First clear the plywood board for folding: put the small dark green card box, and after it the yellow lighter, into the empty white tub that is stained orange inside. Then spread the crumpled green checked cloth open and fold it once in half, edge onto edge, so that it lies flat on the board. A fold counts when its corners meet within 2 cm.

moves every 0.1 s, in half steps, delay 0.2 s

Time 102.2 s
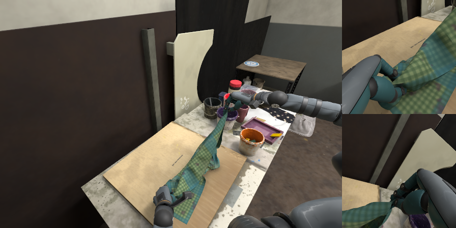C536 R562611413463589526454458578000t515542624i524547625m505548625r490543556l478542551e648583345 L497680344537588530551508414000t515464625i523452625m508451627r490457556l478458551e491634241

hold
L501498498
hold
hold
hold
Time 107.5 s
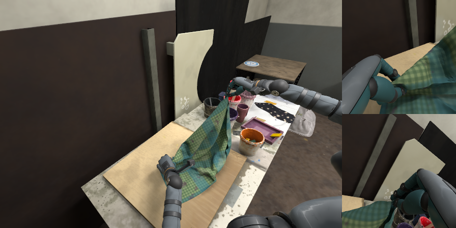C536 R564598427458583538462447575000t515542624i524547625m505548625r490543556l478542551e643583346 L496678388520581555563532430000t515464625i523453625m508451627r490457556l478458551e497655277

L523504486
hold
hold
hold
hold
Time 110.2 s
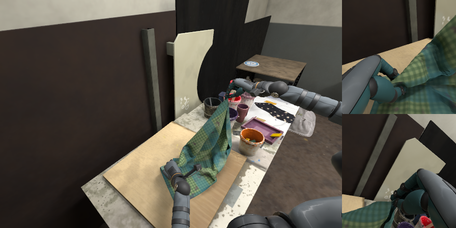C536 R564600427458583538462447575000t515542624i524547625m505548625r490543556l478542551e644583346 L501681384521581554565530430003t515462624i523445626m506444625r490459563l479460557e502658273

Lt500517500i500484500m500485500r500500502l500500502
Lr500500502
hold
hold
hold
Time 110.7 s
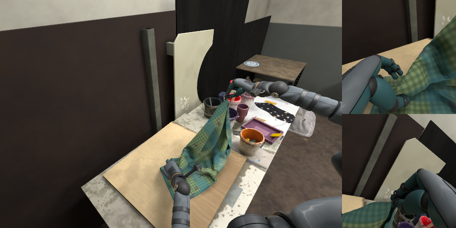C536 R564600427458583538462447575000t515542624i524547625m505548625r490543556l478542551e644583346 L501681384521581554565530430050t515485624i523420625m506421625r490459565l478460559e502658273

Ll501501500
hold
L502494496
L497476486e483488495
L492454474
L489444469
L489444471
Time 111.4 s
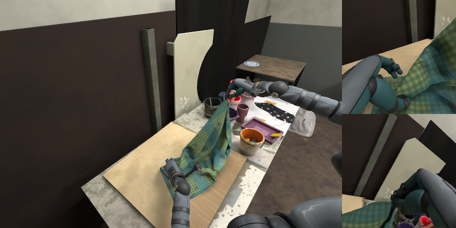C536 R564600427458583537462447575000t515542624i524547625m505548625r490543556l478542551e644583346 L500678382520581554565530430052t515487624i523419625m506420625r490459566l479461560e498656271

L489450486497508503500
L489460504491516505500
L489472521488524508500
L489480530485528509500
L488482536484530511500
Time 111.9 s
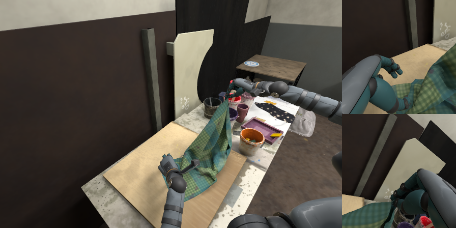C536 R564599427458583538462447575000t515542624i524547625m505548625r490543556l478542551e644583346 L497665379523584549559528424052t515486624i523419625m506420625r490459566l479461560e487645273

L487484540484532511500
L486486542484532511500
L488486543484532511500
L490486542484532511500
L491486540487530510500
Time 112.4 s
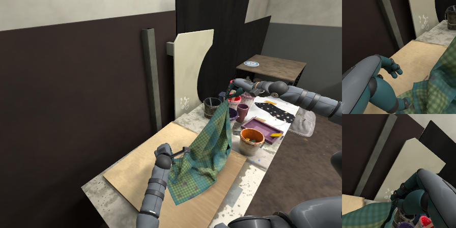C536 R564600427458583538462447575000t515542624i524547625m505548625r490543556l478542551e644583346 L493662389526593528531519407052t515486624i523419625m506420625r490459566l479461560e478630289

L494488533490524509500
L499490522493518506500
L502494510497510503500
hold
hold
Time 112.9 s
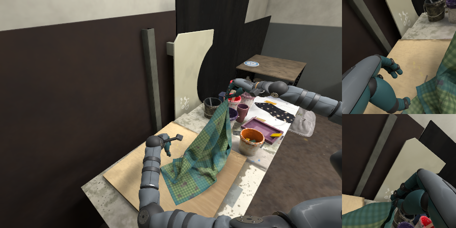C536 R564600427458583537462447575000t515542624i524547625m505548625r490543556l478542551e644583346 L491659398524596512508510401052t515486624i523419625m506420625r490459566l479461560e482629303

hold
hold
hold
L512516507498508505500t500497500i500503500m500502500
L522536519493518512500t500495500i500505500m500505500
L532552527491526516500
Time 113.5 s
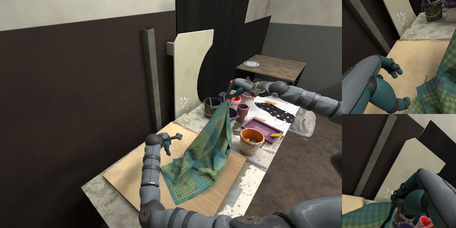C536 R564599427458583538462447575000t515542624i524547625m505548625r490543556l478542551e644583346 L491660399523597510505509401051t515486624i523420625m506420625r490459566l479461560e483629304

L537558531488530517500t500497500i500501500m500501500
L537558529488530517500t501491499i500504500m500503500r500500498l500499498
L534554528490526518500t500499500i500501500m500501500r500501500l500499500
L523546517494518513500t500493499i500505499m500505499r500500499l500500499
L514536508497510507500t500504500i500499500m500499500r500500501l500500501
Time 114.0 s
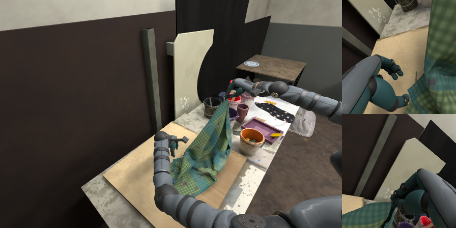C536 R564600427458583537462447575000t515542624i524547625m505548625r490543556l478542551e644583346 L500676407509600495479497402037t515478624i523426625m506426625r490460565l479461558e495630320

L505534502
L504532500t500505501l500500501
L503534497
L502530496
L504518495
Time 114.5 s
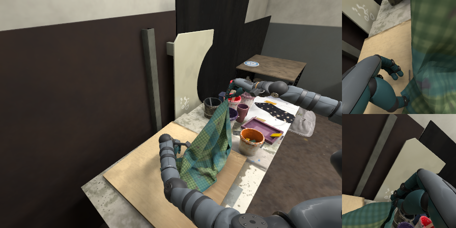C536 R564599427458583538462447575000t515542624i524547625m505548625r490543556l478542551e644583346 L501687409505600493474494404041t515482624i523425625m506425625r490460566l479461560e500632324

R502498495501500503500
R501484492498500504500 L502496496
R500472489498500504500
R497464488498500504500
R495464487498500504500
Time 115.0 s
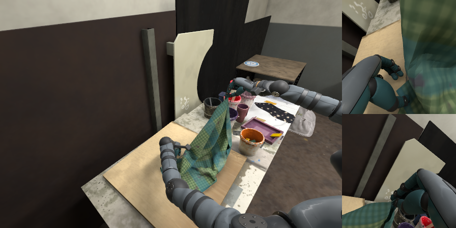C536 R564597426457582537463446576000t515542624i524547625m505548625r490543556l478542551e644582346 L501689409505600493474495404042t515482625i523425625m506425625r490460566l479461560e501633324

R497464486498500505500
R497464486
R499464488498500504500
R497470488497500503500
R500482491 L502498496500502500500
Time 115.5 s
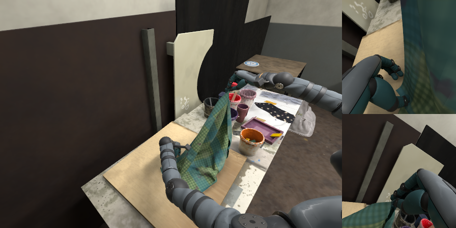C536 R563587424454581535465447577000t515542624i524547625m505548625r490543556l478542551e643578345 L501689409505600493474495403042t515482625i523425625m506425625r490460566l479461560e501632324

R502492495499500502500
hold
hold
hold
L504498495
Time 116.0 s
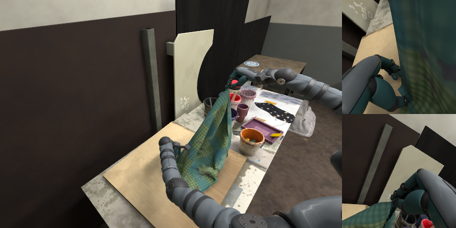C536 R562584423453581534465447578000t515542624i524547625m505548625r490543556l478542551e642577344 L501689409505600493474494404042t515482625i523425625m506425625r490460566l479461560e501632325

hold
hold
hold
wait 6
R502500496 L504498495504508502500
L509498495507520505500
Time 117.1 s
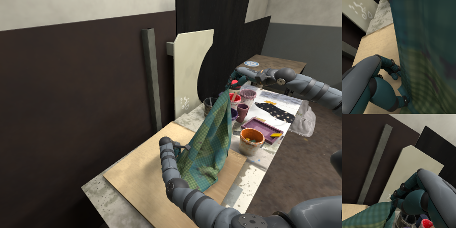C536 R562585423453581534465447578000t515542624i524547625m505548625r490543556l478542551e642577344 L501689409505600493474494404042t515482625i523425625m506425625r490460566l479461560e501632324

R502502496 L510498493505526509500
L512498492504530511500
L512496492505532509500
R504500495 L510496491505532509500t500498500i500502500m500502500
L509498489505530509500t500494499m500501500
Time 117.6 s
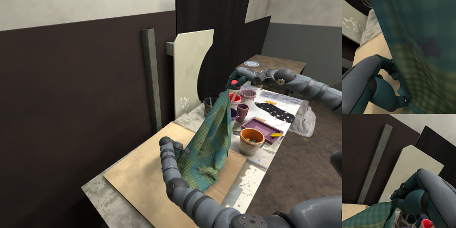C536 R562585423453581534465447578000t515542624i524547625m505548625r490543556l478542551e642577344 L503689408497600497451496413042t515482625i523425625m506425625r490460566l479461560e502632325

L507498488506526507500t500496500
L503498488503518503500t500499500
L499498488t500494499i500503499m500503499r500500499l500500499
L498498490497502501500t501487497i500507499m500507499r500500497l500500497
L498498490t501484496i500509498m500508498l501500497
